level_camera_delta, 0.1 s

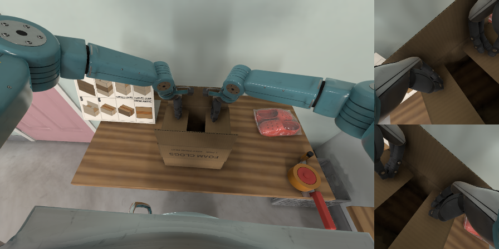R 112 504 402, -14 93 -33, 7 34 94, 4, tips 16 36 125, 21 58 126, 5 52 124. L -37 503 414, 9 93 -34, -7 -34 -94, 0, tips 15 -41 125, 21 -52 126, 5 -51 124. Base. Head 4 54. Camera 1516, 0 81 59, 100 0 0

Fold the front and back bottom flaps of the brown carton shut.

R517525498499494482496t500505500i500494500m500499501 L482526500501506518500t501494498i499505499m499500502 B500500500 E499500
